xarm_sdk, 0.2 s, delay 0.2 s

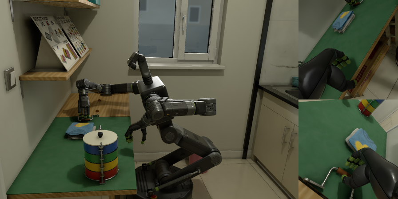R 531 -4 40, 1 -4 -100, -14 99 -5, 28, tips 15 27 124, 21 69 125, 4 71 125, -12 73 122, -28 74 109. L 228 434 65, 1 -1 -100, -87 50 -1, 50, tips 15 -15 125, 21 -79 126, 4 -80 125, -13 -79 122, -27 -82 109. Base. Camera 353 1663 700, -14 -94 -31, -99 14 3
right.set_servo_cartesian([530.5, -4.5, 40.5, -177.4, 0.2, -172.1])
right.set_gripper_position(248)
right.move_thumb(15.4, 26.7, 123.8)
right.move_index(20.7, 68.9, 124.9)
right.move_middle(4.0, 70.5, 125.1)
right.move_ring(-12.0, 72.5, 121.8)
right.move_little(-27.8, 74.0, 109.3)
left.set_servo_cartesian([227.8, 434.4, 65.0, -179.5, -0.2, -119.8])
left.set_gripper_position(440)
left.move_thumb(14.9, -14.7, 124.5)
left.move_index(20.9, -79.3, 125.7)
left.move_middle(3.8, -79.6, 125.4)
left.move_ring(-12.7, -79.3, 121.9)
left.move_little(-27.3, -82.1, 109.1)
base.move(0.0, 0.0, 0.0)

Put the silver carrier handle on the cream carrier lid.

right.set_servo_cartesian([532.7, -5.4, 21.5, -177.6, 0.3, -171.8])
right.set_gripper_position(299)
right.move_thumb(14.7, 22.5, 124.8)
right.move_index(20.7, 71.4, 125.3)
right.move_middle(3.5, 71.3, 125.7)
right.move_ring(-12.1, 72.5, 121.8)
right.move_little(-27.7, 74.4, 109.3)
left.set_servo_cartesian([227.8, 434.5, 64.9, -179.6, -0.1, -119.8])
left.set_gripper_position(442)
left.move_thumb(15.0, -14.5, 124.5)
left.move_index(20.9, -79.1, 125.7)
left.move_middle(3.8, -79.3, 125.3)
left.move_ring(-12.7, -79.5, 121.9)
left.move_little(-27.2, -81.3, 109.0)
